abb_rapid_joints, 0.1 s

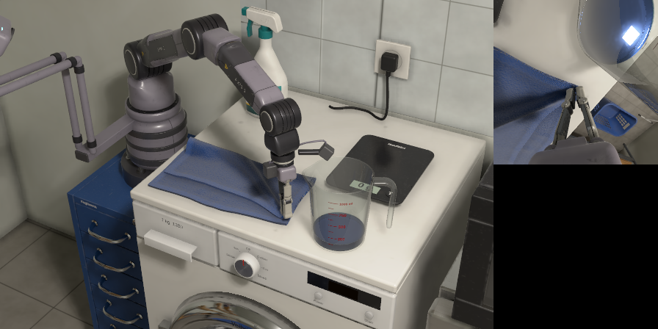R joints 28 56 51 0 67 -77, 541 -285 33, 8 -4 -100, 76 -65 9, 3. Camera 1103 -1328 939, -44 70 -56, 86 51 -3
MoveAbsJ [27.8,56.2,51.1,0.1,67.3,-77.2], vmax, fine, tool0;
g_MoveTo 2.7;

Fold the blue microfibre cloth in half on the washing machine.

MoveAbsJ [27.8,56.2,52.7,-0.3,64.5,-77.1], vmax, fine, tool0;
g_MoveTo 23.8;
